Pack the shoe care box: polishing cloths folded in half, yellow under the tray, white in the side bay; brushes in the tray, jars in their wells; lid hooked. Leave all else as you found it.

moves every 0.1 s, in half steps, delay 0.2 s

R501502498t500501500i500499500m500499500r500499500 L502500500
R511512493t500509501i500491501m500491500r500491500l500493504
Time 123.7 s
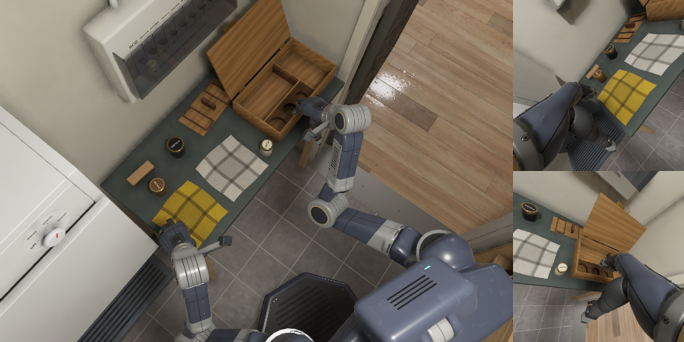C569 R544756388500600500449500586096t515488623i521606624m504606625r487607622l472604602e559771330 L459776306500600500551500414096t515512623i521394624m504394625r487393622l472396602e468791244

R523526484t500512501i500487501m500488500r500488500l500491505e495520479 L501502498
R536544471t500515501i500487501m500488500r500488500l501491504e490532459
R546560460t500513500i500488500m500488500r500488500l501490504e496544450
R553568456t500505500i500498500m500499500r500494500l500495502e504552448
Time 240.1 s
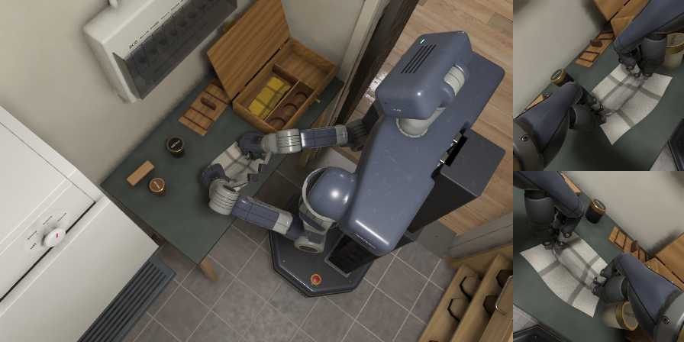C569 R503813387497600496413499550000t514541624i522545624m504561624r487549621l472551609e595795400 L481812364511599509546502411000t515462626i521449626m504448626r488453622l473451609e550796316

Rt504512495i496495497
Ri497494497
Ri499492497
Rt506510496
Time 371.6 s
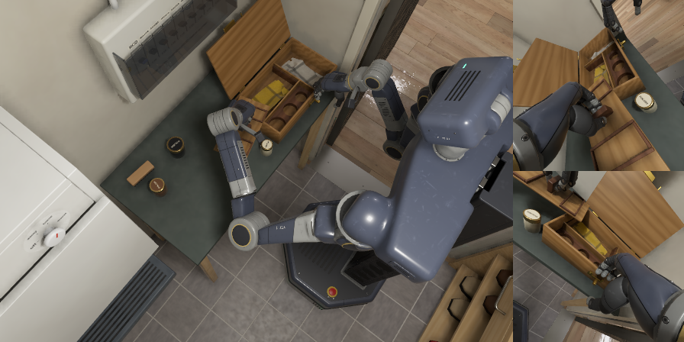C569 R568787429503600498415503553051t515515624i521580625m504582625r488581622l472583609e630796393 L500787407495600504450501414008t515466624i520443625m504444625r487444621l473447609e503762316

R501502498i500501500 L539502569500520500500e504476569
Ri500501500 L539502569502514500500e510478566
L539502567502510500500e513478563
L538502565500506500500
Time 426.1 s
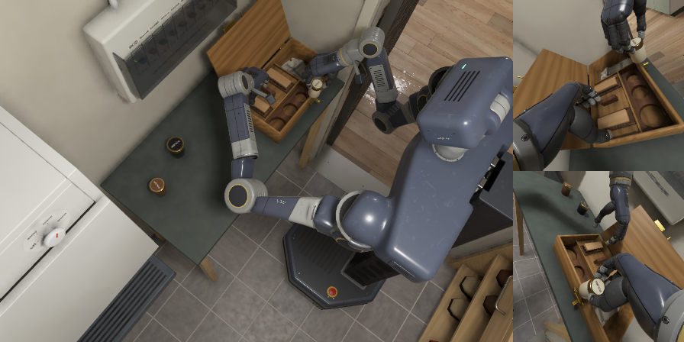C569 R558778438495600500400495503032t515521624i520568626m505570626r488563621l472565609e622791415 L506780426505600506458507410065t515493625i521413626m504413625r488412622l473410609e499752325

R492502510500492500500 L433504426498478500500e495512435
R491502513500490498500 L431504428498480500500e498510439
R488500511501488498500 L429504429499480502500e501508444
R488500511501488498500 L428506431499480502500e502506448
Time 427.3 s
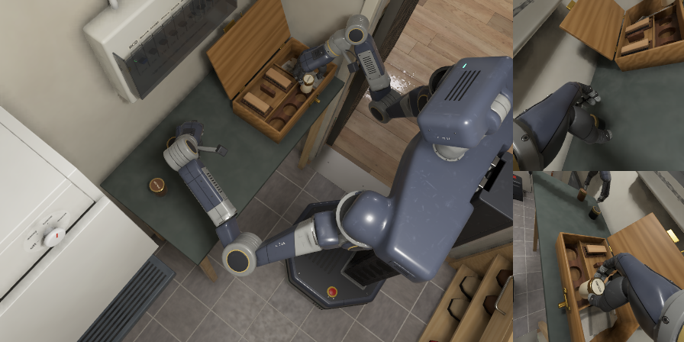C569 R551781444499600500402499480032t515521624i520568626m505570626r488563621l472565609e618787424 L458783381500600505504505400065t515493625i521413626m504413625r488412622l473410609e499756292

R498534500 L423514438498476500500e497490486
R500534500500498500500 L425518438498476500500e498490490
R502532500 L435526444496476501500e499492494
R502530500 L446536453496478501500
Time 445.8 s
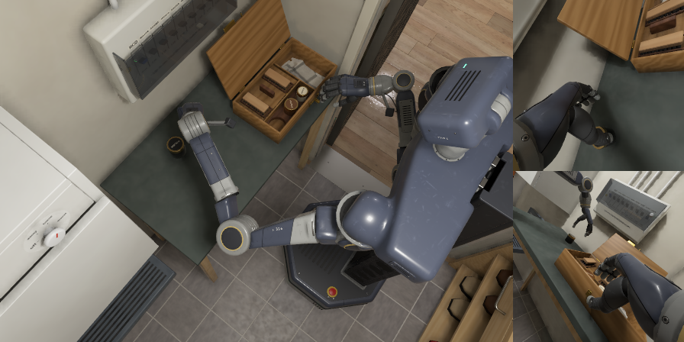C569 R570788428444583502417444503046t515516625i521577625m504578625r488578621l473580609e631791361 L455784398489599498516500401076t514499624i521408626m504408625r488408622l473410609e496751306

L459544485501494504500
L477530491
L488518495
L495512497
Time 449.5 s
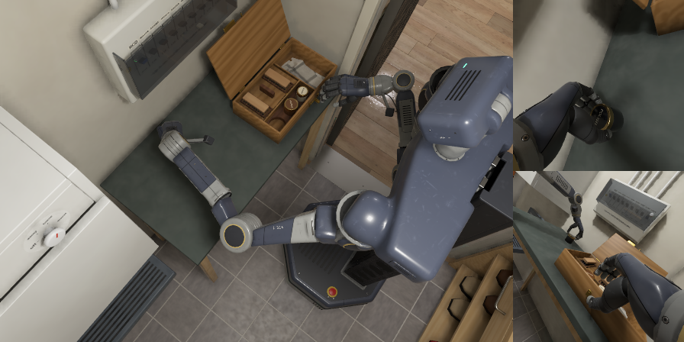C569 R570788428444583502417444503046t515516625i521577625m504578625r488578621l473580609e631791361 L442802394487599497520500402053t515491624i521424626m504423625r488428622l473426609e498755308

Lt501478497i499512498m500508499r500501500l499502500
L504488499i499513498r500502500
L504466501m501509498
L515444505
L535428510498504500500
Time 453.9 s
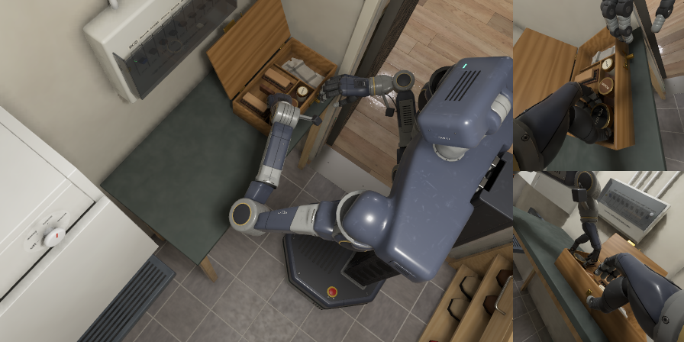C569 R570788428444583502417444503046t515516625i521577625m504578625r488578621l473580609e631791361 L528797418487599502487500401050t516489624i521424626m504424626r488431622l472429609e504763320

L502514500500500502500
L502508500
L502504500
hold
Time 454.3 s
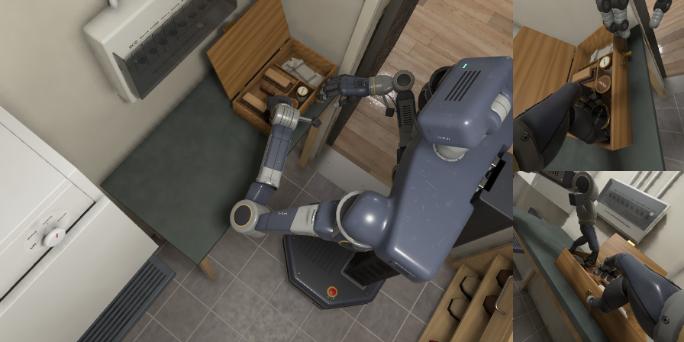C569 R570788428444583502417444503046t515516625i521577625m504578625r488578621l473580609e631791361 L528800418486599502487500401050t514489624i521424626m504423626r488431622l472429609e505764320

hold
Lt501484498i500509498m500507498
Lt500495500i500503500m500502500
Lt500501500i500499500m500499500r500499500l500499500
Lt500502500i500498500m500498500r500497500l500497500
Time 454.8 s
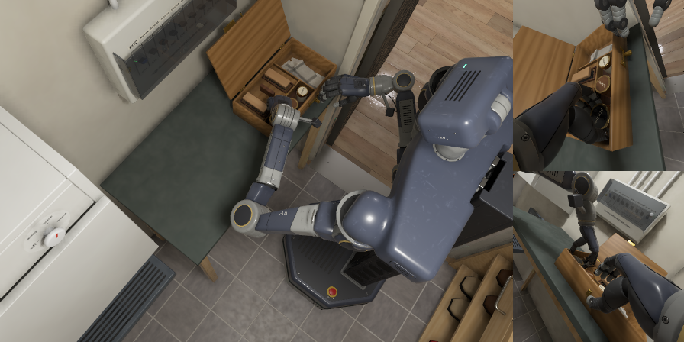C569 R570788428444583502417444503046t515516625i521577625m504578625r488578621l473580609e631791361 L528800418486599502487500401050t515489624i521424625m504424626r488431622l472429609e505764320

Lt500503500i500497500m500497500r500496500l500496500
Lt500503500i500496500m500496500r500495500l500495500
Lt500502500i500494500m500494500r500488500l500488500
Lt500498500r500489500l501491500
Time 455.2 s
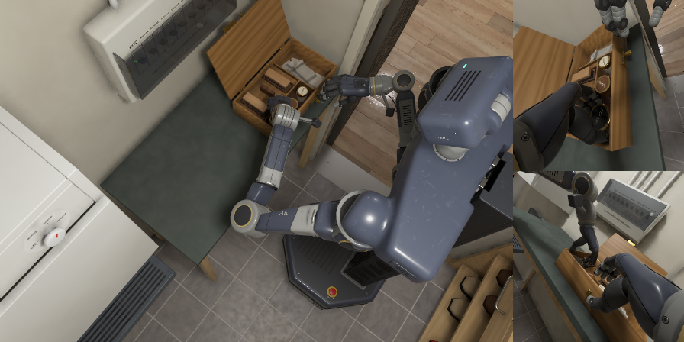C569 R570788428444583502417444503046t515516625i521577625m504578625r488578621l473580609e631791361 L528800418486599502487500401055t515492624i521422626m504421626r488428622l472426609e505764320

Lm500498500l501494500
Lt500497500l500497500
hold
hold
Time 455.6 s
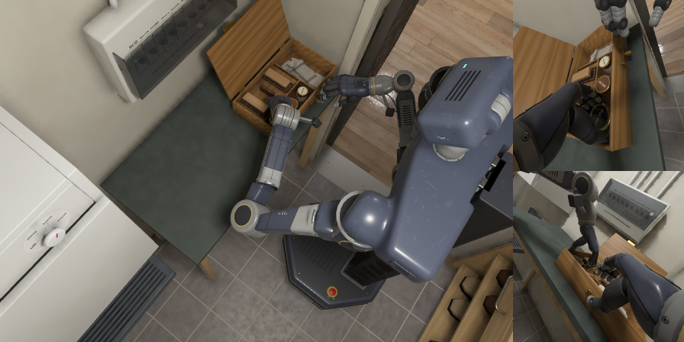C569 R570788428444583502417444503046t515516625i521577625m504578625r488578621l473580609e631791361 L528800418486599502487500401060t515491624i521416626m504416626r488416622l473414610e505764320

hold
L501498498
L501490496
L500476498
L500462500500500498500e487478507
L494452501502494491500e486476503
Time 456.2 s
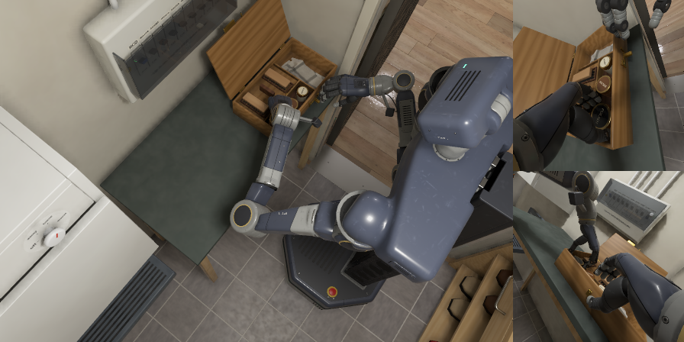C569 R570788428444583502417444503046t515516625i521577625m504578625r488578621l473580609e631791361 L528798417487599502487500401059t515490624i521416626m504416626r488416622l472413610e504764319

L484448502504488483500
L482450502504486481500
L484458502504488483500
L490472502503492489500
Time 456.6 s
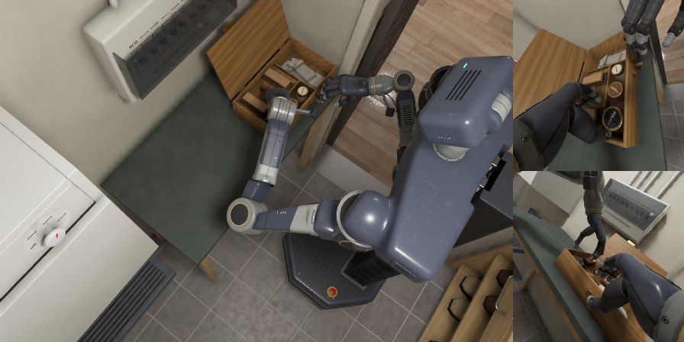C569 R570788428444583502417444503046t515516625i521577625m504578625r488578621l473580609e631791361 L526786418497600503494503400059t515490624i521416626m504416626r488416622l472413610e502759320

L494486501501494494500
hold
L502500500
hold
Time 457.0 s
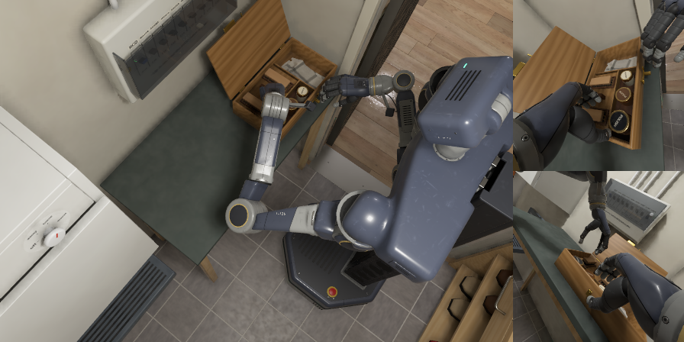C569 R570788428444583502417444503046t515516625i521577625m504578625r488578621l473580609e631791361 L524782419503600504499504400059t515490624i521416626m504416626r488416622l472413610e501759320

hold
L490498500502496493500t500495500i500508500m500506500r500505500l500507500
L478494501505492486500i500509500l500510500
L467492502506486480500t500495500i500505500m500506500r500505500
L462490503505482476500t500496500i500503500m500505499r500505500
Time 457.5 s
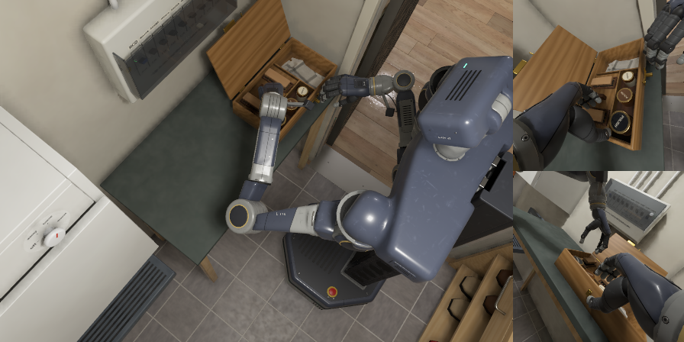C569 R570788428444583502417444503046t515516625i521577625m504578625r488578621l473580609e631791361 L522781419507600506502506400050t515487625i521423626m504420626r488420622l473420610e502759319

L460488504506480474500t500496500
L457488502506480474500t500501500m500501500r500503500
L457490502506482474500t500495499i500504499m500502499
L459490502506482474500t500498500i500500499m500501500e500506490
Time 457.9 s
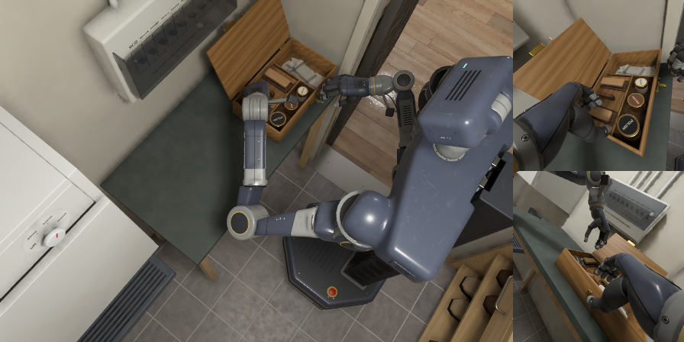C569 R570788428444583502417444503046t515516625i521577625m504578625r488578621l473580609e631791361 L514778420525596512517508402043t515483625i521425626m504425625r488424622l473423610e503762316

L459490502506480474500t500495500i500502500m500501500e500504490
L459490502506480474500t500500501i500498500
L459490502508482473500t500501500
L459492502506482474500
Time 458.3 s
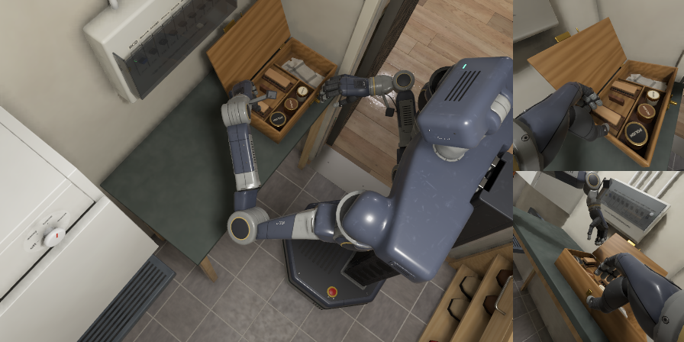C569 R570788428444583502417444503046t515516625i521577625m504578625r488578621l473580609e631791361 L505776421541589521533507406038t515479625i521427625m504426625r488425622l473423610e503763315

L461492501506480474500
L463492501506480474500
L464492503506482474500
L466494504506482474500
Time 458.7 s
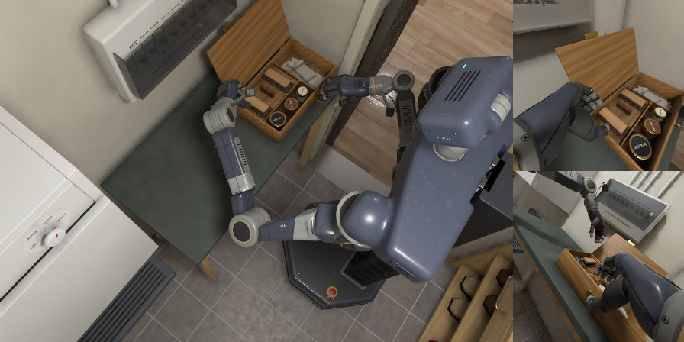C569 R570788428444583502417444503046t515516625i521577625m504578625r488578621l473580609e631791361 L497773422555578532547503412040t515481624i521426625m504426625r488425622l473423610e504765314

L468496506506480474500
L468496506506480474500
L471496507506480474500
L475496506507482476500
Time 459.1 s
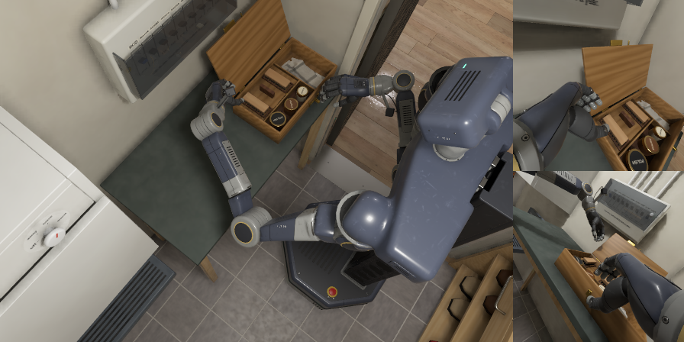C569 R570788428444583502417444503046t515516625i521577625m504578625r488578621l473580609e631791361 L490771424563566542558497418040t515481624i521426625m504426625r488425622l473423610e505766315

L477496506507482476500
L477498506506480474500
L477498506506480474500e503504497
L477500508506482474500
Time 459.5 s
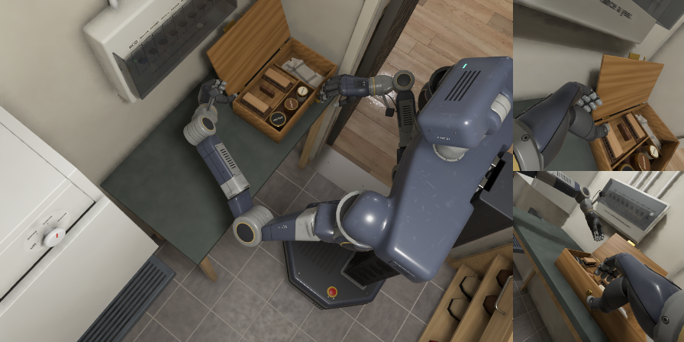C569 R570788428444583502417444503046t515516625i521577625m504578625r488578621l473580609e631791361 L484770426568549556568487428040t515481624i521426625m504426625r488425622l473423610e507768316

L476500510506480474500
L476500512506480474500
L475498514506480474500
L476500518506482474500
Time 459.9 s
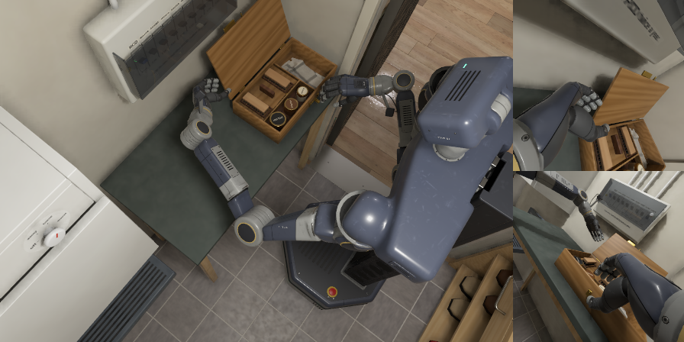C569 R570788428444583502417444503046t515516625i521577625m504578625r488578621l473580609e631791361 L479769429567534566574477437040t515481624i521426625m504426625r488425622l473423610e507768316

L474500521507482476500
L475500523505484478500
L481500517504488483500
L488500511503492489500
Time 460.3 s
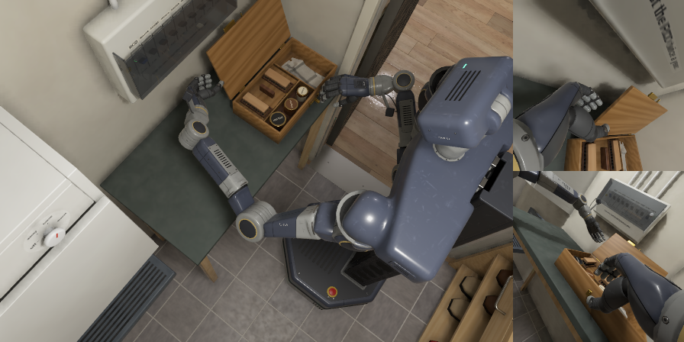C569 R570788428444583502417444503046t515516625i521577625m504578625r488578621l473580609e631791361 L473768433563519576576465445040t515481624i521426625m504426625r488425622l473423610e508769319

L493500506501494496500
hold
L502502500
L502502500500500500500
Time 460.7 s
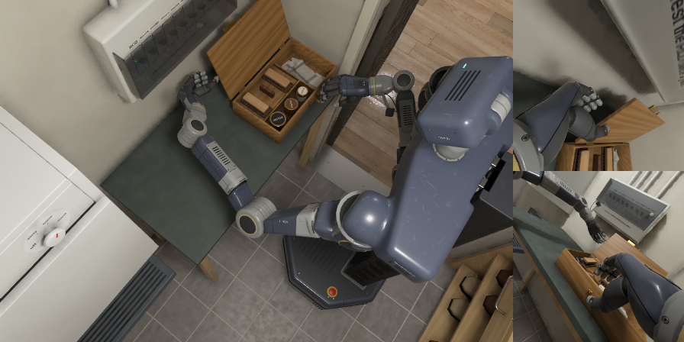C569 R570788428444583502417444503046t515516625i521577625m504578625r488578621l473580609e631791361 L470768436559513579576460449040t515481624i521426625m504426625r488425622l473423610e508768322

hold
hold
L510500508t500496500i500503500m500504500r500505500l500503500
L519500520t500495500i500510500m500505500l500510500
L525502525t500495500m500505500r500505500
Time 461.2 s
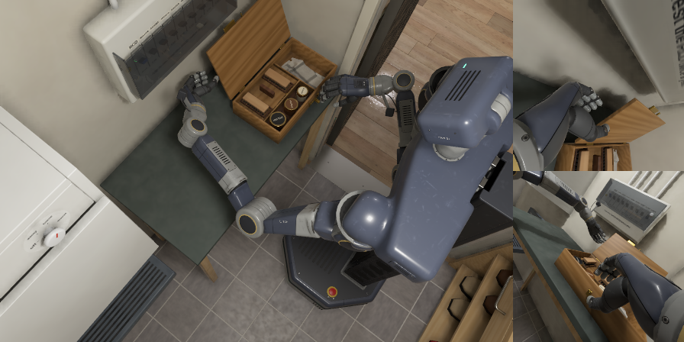C569 R570788428444583502417444503046t515516625i521577625m504578625r488578621l473580609e631791361 L470768436559513579576460449040t515481624i521426625m504426625r488425622l473423610e508768322

L522500523t500496500i500504500m500505500r500506500l500504500
L522500523t500496500i500502500m500504500l500501500
L520500522t500496500m500503500
L513500513t500497499m500501500
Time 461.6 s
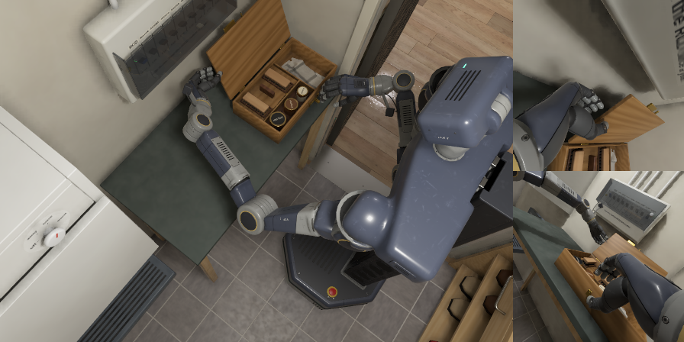C569 R570788428444583502417444503046t515516625i521577625m504578625r488578621l473580609e631791361 L474768441560513579576460449027t515476624i521435625m504432625r488432622l473432610e509768324

Lt501491498i500505499m500502499
Lt500498500i499500500m500501500
Lt500494499i500502500m500502500
Lt499503501i500497501m500499501
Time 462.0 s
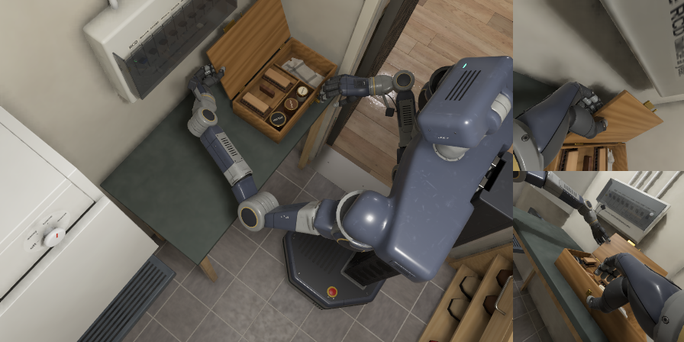C569 R570788428444583502417444503046t515516625i521577625m504578625r488578621l473580609e631791361 L477768444559513579576460449019t515470624i521437625m504435625r488435622l473432610e510768326

L505498497503502503500e498502492
L511496493508504508500t500504501m500499500e502508489
L518492488512508516500
L523490484513510520500t500501500
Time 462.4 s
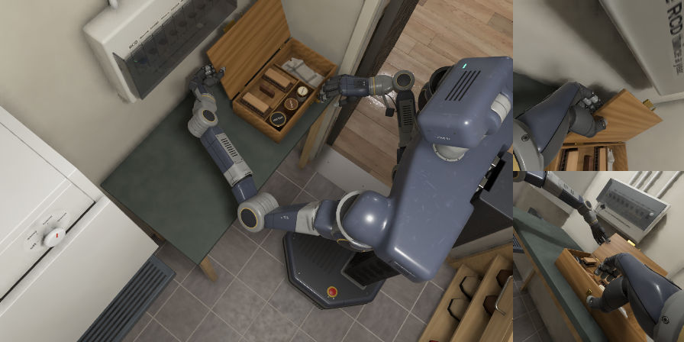C569 R570788428444583502417444503046t515516625i521577625m504578625r488578621l473580609e631791361 L478767444560513579577464447020t515470624i521435625m504435625r488435622l473432610e510769325

L526490481514510523500
L530490480514512525500i500502499
L532492480514512525500i500503499
L532494478514512525500
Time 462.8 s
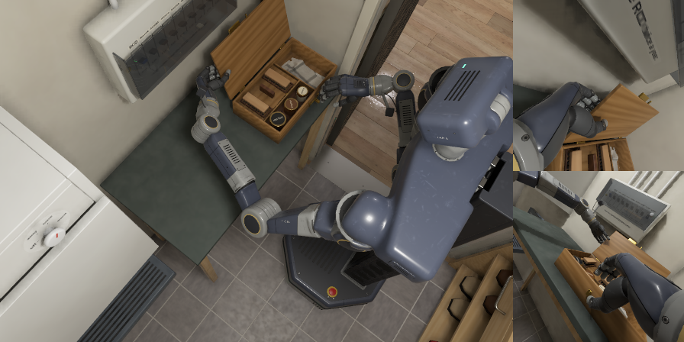C569 R570788428444583502417444503046t515516625i521577625m504578625r488578621l473580609e631791361 L482765441563515576577480440023t515471624i521433626m504435625r488435622l473432610e512772323

L530498478514510525500
L530498478514510525500i500503500
L532500478512510526500
L532500478512510526500
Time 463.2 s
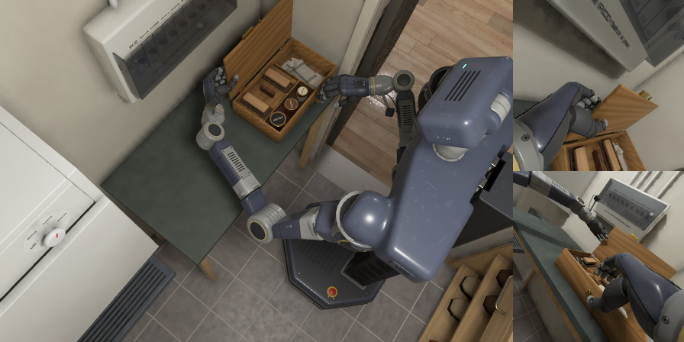C569 R570788428444583502417444503046t515516625i521577625m504578625r488578621l473580609e631791361 L489764435566520572573504432021t515471624i521435625m504435625r488435622l473432610e517778319

L532504480510510526500
L530506480511510528500i500499500
L530508478511510528500
L528510479510508526500
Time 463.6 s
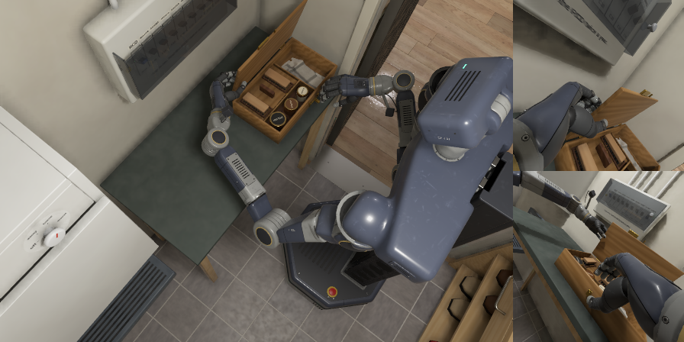C569 R570788428444583502417444503046t515516625i521577625m504578625r488578621l473580609e631791361 L495765432567527570566522428020t515471624i521437625m504435625r488435622l473432610e521781317

L528512481510508526500
L528514481508506527500e517512484
L530516480509506529500t500498500
L528516481509506529500
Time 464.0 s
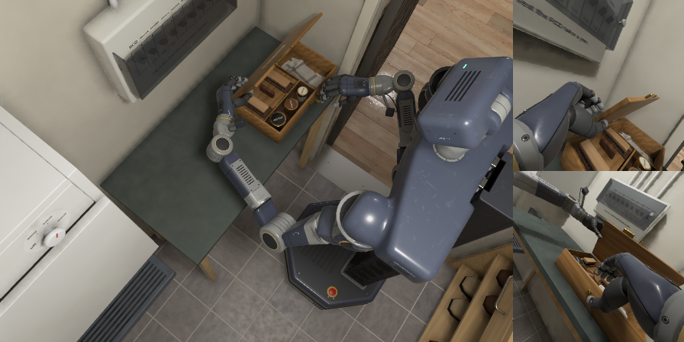C569 R570788428444583502417444503046t515516625i521577625m504578625r488578621l473580609e631791361 L501768427564536568554542427022t515473624i521436625m504435625r488435622l473432610e526785314

L527518483508506527500
L525520484508504527500t501497499
L525522484507504529500t501496499
L525524484507502529500
